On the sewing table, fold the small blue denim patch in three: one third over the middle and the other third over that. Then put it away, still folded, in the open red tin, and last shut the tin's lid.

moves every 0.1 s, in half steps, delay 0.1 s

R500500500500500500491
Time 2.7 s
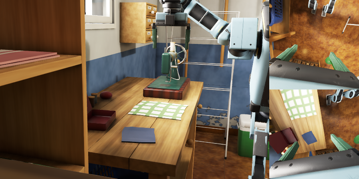C513 R533522520500600501595500470110e554472594 L646538460500600500596500470110e722494448

R492516488502510501500
R478540471502526501487
R469556459502534501500
R469560456503538503490
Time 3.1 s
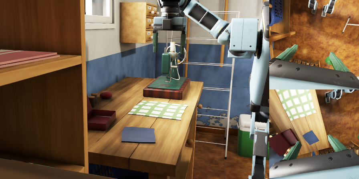C513 R530527516499600502591501459092e552472590 L646538460500600500596500470110e722494448

R469560459503538503500
R471560460503538503491
R472562461503538503500
R471562460503538503491
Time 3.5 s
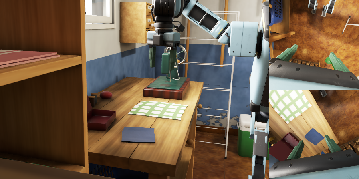C513 R524540507498600505576505435073e548472578 L646538460500600500595500470110e722494448

R472562461502538504500
R474562463502538504491e491508435
R474562463502536501500e493512434
R474562463502536501490
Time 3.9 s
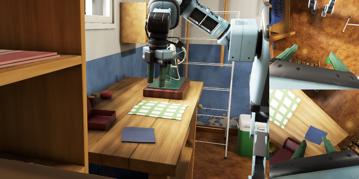C513 R518552500498600508557508418054e546474564 L646538460500600500595499470110e722494448

R473564464503538503500
R474564465502538504491
R476564464502538504500
R477564465503538503496
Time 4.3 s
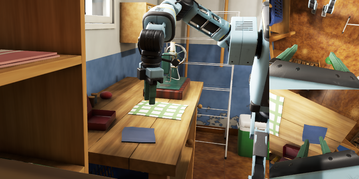C513 R512568492499599511528511405035e544480550 L646538460500600500595499470110e722494448

R476566467502534501500
R477566468500528503497
R477566468500524503500
R479566469502524501500e498566456
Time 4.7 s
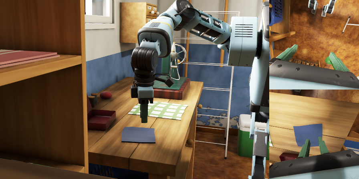C513 R507580485500599513507513401028e543490536 L646538460500600500596499470110e722494448

R484550479502518501500e497554469
R494524492e500522487
R500502497
hold
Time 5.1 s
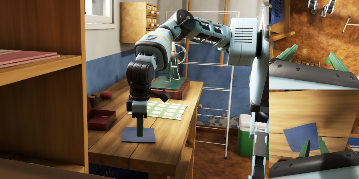C513 R504591481501599514494514401028e543500528 L646538460500600500595499470110e722494448

hold
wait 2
R499500502
hold
hold
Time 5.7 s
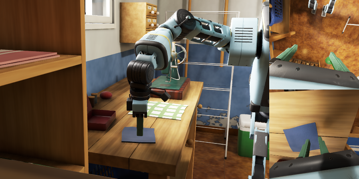C513 R504590481501599514494514401028e543500529 L646538460500600500596500470110e722494448

R500504500
R500526494e495526496
R498548490
R498548493
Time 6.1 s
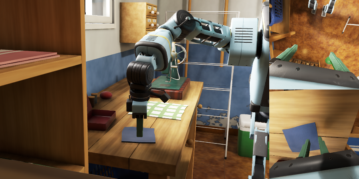C513 R504592480501599514494514401028e543502528 L646538460500600500595500470110e722494448

R501530496
R501512498
hold
hold
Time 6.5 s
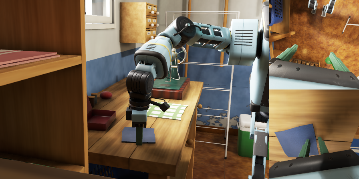C513 R504598479500599514494514401028e543507526 L646538460500600500595500470110e722494448

R502508501501500498493
R502506504501500498485
hold
R501504508500500500492
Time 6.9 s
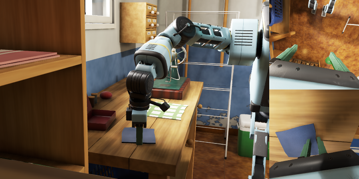C513 R504599479501599513494513401016e543507526 L646538460500600500595500470110e722494448

hold
R498506509501500498495
R499506507
R501510508
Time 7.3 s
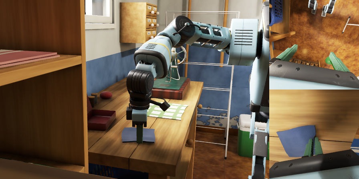C513 R504598480500599513494513401007e542506527 L646538460500600500596500470110e722494448

R501508508
R499506510500502500500
R499500510494502500500
R499490507489500501500
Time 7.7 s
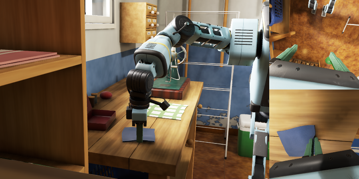C513 R504598481501599513494513401006e542506528 L646538460500600500595500470110e722494448

R499478507484500500500
R499470504482500500490
R502478501487500500500
R503492500494500500500
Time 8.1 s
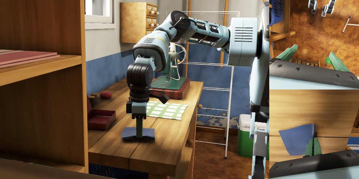C513 R504594482500600502494502400003e539501537 L646538460500600500595500470110e722494448

hold
hold
hold
hold
hold
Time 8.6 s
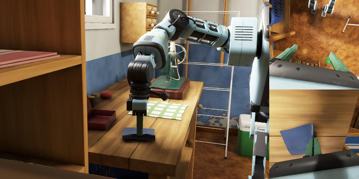C513 R504593482500600500494500400003e539500539 L646538460500600500595500470110e722494448

hold
hold
R501500498
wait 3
R496484515484500500500
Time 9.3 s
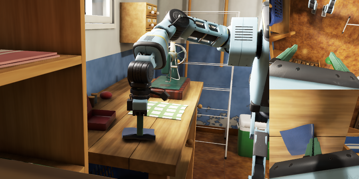C513 R504593481500600500494500400003e539500539 L646538460500600500595500470110e722494448

R491472529469500503500
R492474540462500502500
R495486543465500502500
R499500536473500501500e490550614
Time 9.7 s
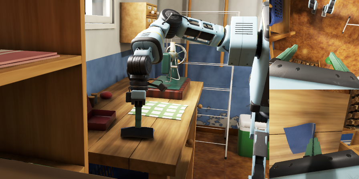C513 R503588488498598478494478403003e536498557 L646538460500600500596500470110e722494448

R501508524479500500500e496552583
R499512520483500501500e501540558
R499512517483500501500e504520542
R500516518484500500500
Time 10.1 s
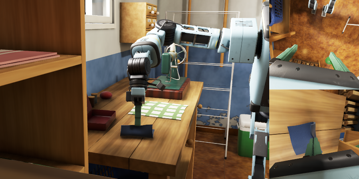C513 R503590493498594465495465407003e535508576 L646538460500600500595500470110e722494448

R499520520486500501500
R500526521486500501500
R500520516486502501500
R498512512489502501513
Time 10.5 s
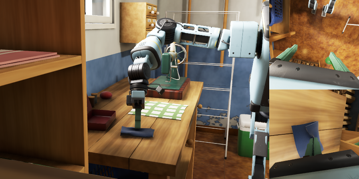C513 R503595497497588453495453412003e536507581 L646538460500600500595500470110e722494448

R499506507
R499502504497500500508
R500498503500500500500
R500488506506500500504
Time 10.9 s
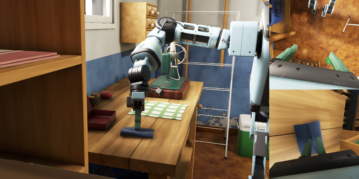C513 R503596499497586450495449414018e536506583 L646538460500600500595500470110e722494448

R501470514517500499500
R502462520525500498503
R501474527533498499500
R502492535537498497503
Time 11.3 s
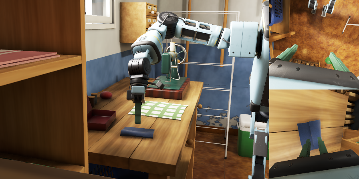C513 R503590502497592462494462408025e537500581 L646538460500600500595500470110e722494448

R498500543539500497500
R496500539531500497500
R499500520516500500500
R500500506
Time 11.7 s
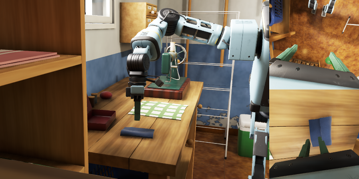C513 R503589510499599485494485401028e537497576 L646538460500600500595500470110e722494448

hold
hold
R503528503500514500500
R509552505500524500500
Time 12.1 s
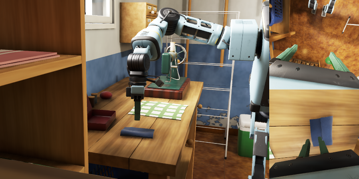C513 R503590510498599486493486401028e537496576 L646538460500600500595500470110e722494448

R507550504500518497500e495516488
R503530500498506499493e495516493
R498514499e497510497
R500504497500500500485e498506499
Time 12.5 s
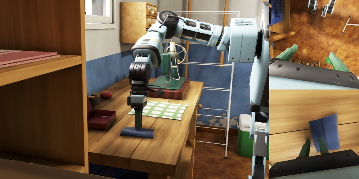C513 R504599511498599486482486403022e536500574 L646538460500600500595500470110e722494448

hold
R500502497500500500493
R498500496
R500502497
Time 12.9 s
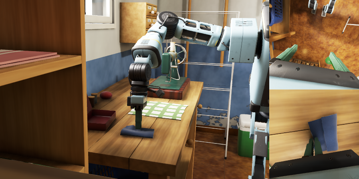C513 R504599510498599486482486403006e536500574 L646538460500600500596500470110e722494448

R500502497
R500502494
R500500494500500500490
R500500497
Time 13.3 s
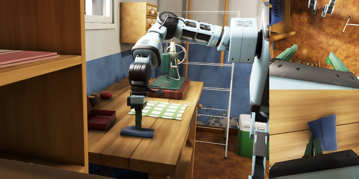C513 R504599510498599486482486403006e535501573 L646538460500600500596500470110e722494448

R498496499506500500500
R498488499513500497500
R501476498518500497500
R501470498519500495500
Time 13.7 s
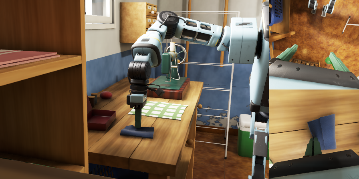C513 R503597509498599490482490402003e535500571 L646538460500600500595500470110e722494448

R500478497513500497500
R501492498
hold
hold
R500488487513500497500
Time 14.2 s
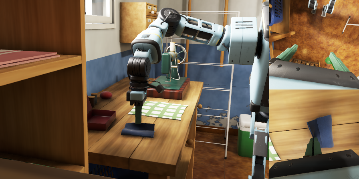C513 R504593509500600500482500402003e536497566 L646538460500600500595500470110e722494448

R499476473525500495500
R500476463531498494500
R499484460531500494500
R499496457528500495500
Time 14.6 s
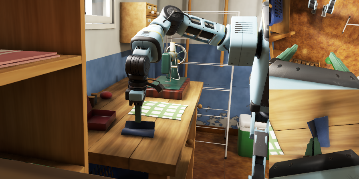C513 R503589504502599514482515403003e537495553 L646538460500600500595500470110e722494448

R498504456528500495500
R496512458528498495500
R498518462525498495500
R498520472520500498500e525570432 Le500502500
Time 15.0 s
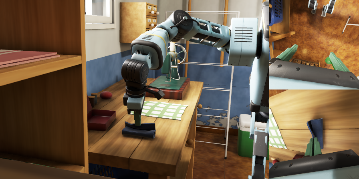C513 R503588495507593535484536408003e542502529 L646538460500600500595499470110e722494448

R495518478514500499500
R494518485513500497500
R496518489511500499500
R500512494
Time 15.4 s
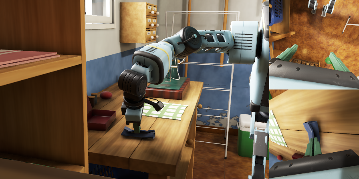C513 R502592490509588546484547413003e548518516 L646538460500600500596499470110e722494448

R501504498503500500500
hold
R500500500
hold
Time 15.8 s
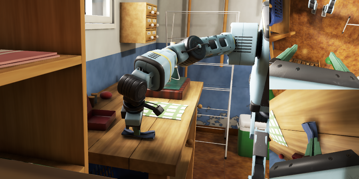C513 R502594489509587549484550415003e550523513 L646538460500600500595500470110e722494448

R500500500500500500512
R498500499
R498500499500500500513
R500500497
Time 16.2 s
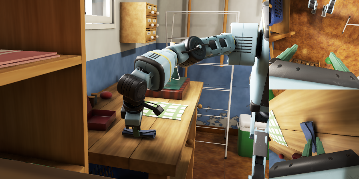C513 R502593489509587549484550415018e551524513 L646538460500600500595500470110e722494448

R498496496497500500503
R498482490492500501500
R496466486483500504511
R498466490479498509500
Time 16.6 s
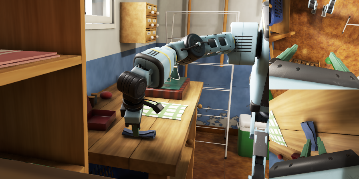C513 R502592488509588547484548413021e550522513 L646538460500600500595500470110e722494448

R500478497477498515515
R502488501476498519500
R502492507474496522516
R503494515474496522500
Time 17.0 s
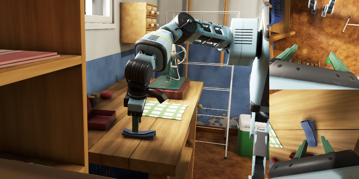C513 R501587486498595532482531407047e544503525 L646538460500600500596500470110e722494448

R505496522474496522515
R507498529474496522500
R510498535475496521500
R508500525484498513500
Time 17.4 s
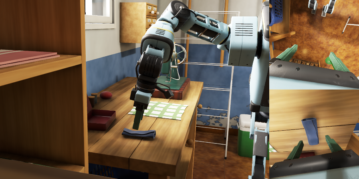C513 R502586492479597509482505402076e540491543 L646538460500600500595500470110e722494448

hold
hold
R500500500500500500500
hold
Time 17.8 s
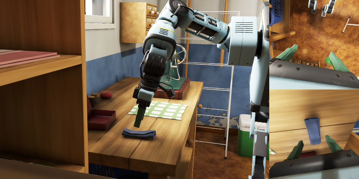C513 R503586494475597504482500402076e540489550 L646538460500600500595500470110e722494448

hold
R504534495500510500500
R505564491500518500494
R502562494503514500500
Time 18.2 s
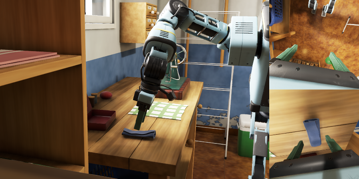C513 R503589494475597505480499402076e540489548 L646538460500600500596500470110e722494448

R500540497500506500480
R500520500
R500508500500500500487
R497502500500500500500
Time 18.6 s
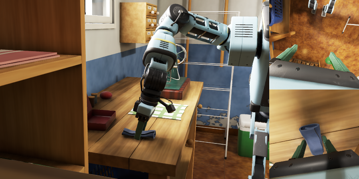C513 R504599493475597507473500404056e539494543 L646538460500600500595500470110e722494448

R496500499500500500490
R496502502500500500500e503496497
R497502500500500500490
hold
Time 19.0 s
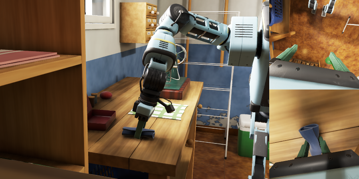C513 R503599493475597507473500404027e540494542 L646538460500600500595500470110e722494448

R496502502500500500494
R496500502
R496500502
R497496500
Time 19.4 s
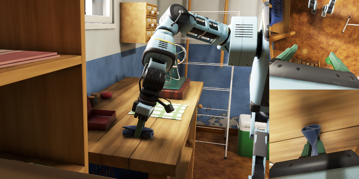C513 R502599493475597507473500404018e540494542 L646538460500600500595500470110e722494448

R500490500
R500474500
R501456498
R503434500
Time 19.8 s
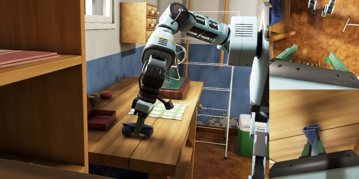C513 R502595493475597507473500404018e540493543 L646538460500600500595500470110e722494448

R503424500
R501448498
hold
hold
